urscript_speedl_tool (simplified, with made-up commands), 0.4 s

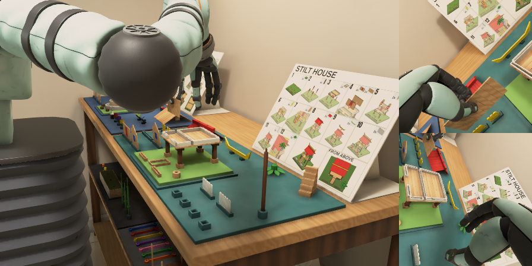R 12 160 785, 0 100 1, 48 -1 88, 40, tips 13 13 104, 18 66 105, 3 65 106. L -76 227 1126, 0 100 1, -91 1 -41, 0, tips 13 -34 104, 18 -45 105, 4 -45 105. Base. Camera 388, 0 28 96, 100 0 0

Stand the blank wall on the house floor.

right: speedl(in_tool([0.000, 0.000, 0.000, 0.00, 0.00, 0.00]), a=5)
right: rq_move(127)
right: set_thumb([0.000, 0.000, 0.000])
right: set_index([0.000, 0.000, 0.000])
right: set_middle([0.000, 0.000, 0.000])
left: speedl(in_tool([0.135, -0.044, 0.001, 0.02, -0.02, 0.02]), a=5)
left: rq_move(255)
left: set_thumb([0.000, 0.000, 0.000])
left: set_index([0.000, 0.000, 0.000])
left: set_middle([0.000, 0.000, 0.000])
set_base([0.000, 0.000, 0.000])
